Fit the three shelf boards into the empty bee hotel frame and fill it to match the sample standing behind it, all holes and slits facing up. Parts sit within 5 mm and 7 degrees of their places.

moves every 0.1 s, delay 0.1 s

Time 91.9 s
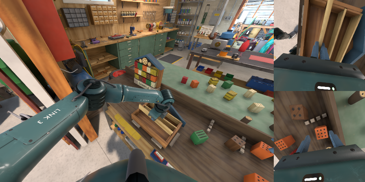C540 R660622295487598517581500559064e635537225 L525629337485598514572501570007e466552306 E500540

hold
hold
R503505501 L500506500
R505510501 L500513500
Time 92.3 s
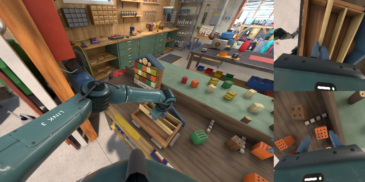C540 R660622295488598517581500559064e635537225 L525630337484598513572503570007e468553306 E500540

R504516501 L500516500
R502519501 L500513501
R501521501 L500511500500500499500
R501520500 L500509500
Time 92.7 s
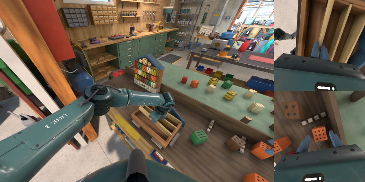C540 R661630295487598517581500559064e636539230 L525635337483598514571503570007e469556305 E500540

R500516500 L500508500
R500511501
hold
R500502501
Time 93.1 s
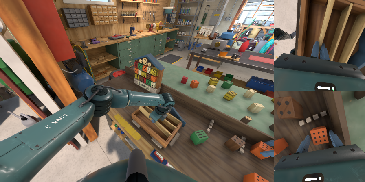C540 R661635296487598517581500559064e636540232 L526635337484598513571502570007e469556305 E500540

hold
R500500501500501500460 L500508500499500500515
R501500501500501500460 L500508500499500500510
R501500501500500500460
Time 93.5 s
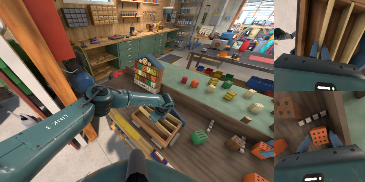C540 R661635295488598517581500558054e636540231 L525637337484598513571503570020e469557304 E500540

R500499499500500500460 L500499500
R499500500500500500490
R500500500500500500490
R500499500500500500490
hold
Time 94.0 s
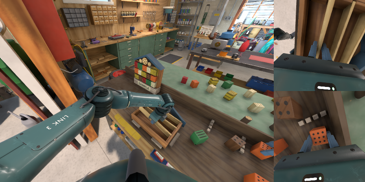C540 R661635295488598517581500559047e636540232 L525637337484598513571503570017e469557304 E500540

L500496500
L500489500
R500495500 L500480500
R500488500 L499473500
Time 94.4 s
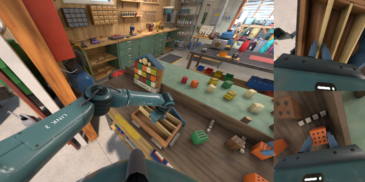C540 R661634295488598517581500558047e636540231 L525633337484598513571503570017e468554305 E500540

R500477500 L496467499
R500466500 L491462498
R500457500 L480466496499500499500
R499454500 L465476492498500498500
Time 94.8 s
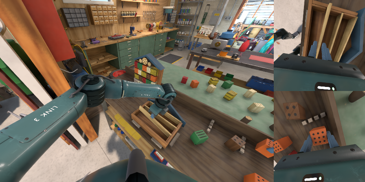C540 R661622295488598517581500558047e635537226 L521618336485598513572502570017e461545309 E500540

R492458503 L454486490498500498500
R480464508500499500500e498498488 L449490489498500498500
R467475514 L448492488497500498500
R457488518500498499500 L447492488497500498500
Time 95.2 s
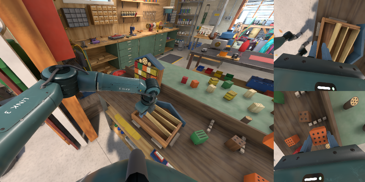C540 R654607298488598517581500559047e635535221 L502613331488599510572501570017e438540310 E500540

R451497521 L448492488497500498500
R448500522501498500500 L448493489498500498500
R450499522 L448493489498500498500
R449500521501498500500 L447493488497500498500
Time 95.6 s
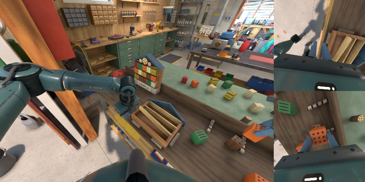C540 R633606307488598517579499561047e635536224 L480609326492599507572501569017e414538305 E500540

R449499522 L448492488497500498500e450492474
R448499522500498500500 L448492488498500498500
R449499522500498500500 L448492488498500498500
R449500521 L447493488497499498500
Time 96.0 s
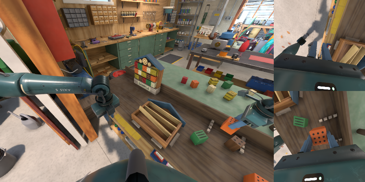C540 R611607316488598517578498563047e636539235 L458606320496600504572500569017e393536292 E500540

R450499521501498500500 L449492489497500498500
R450499521 L450492489498500498500
R449499522501498500500 L454493489498500498500
R449498521e489509544 L463494491
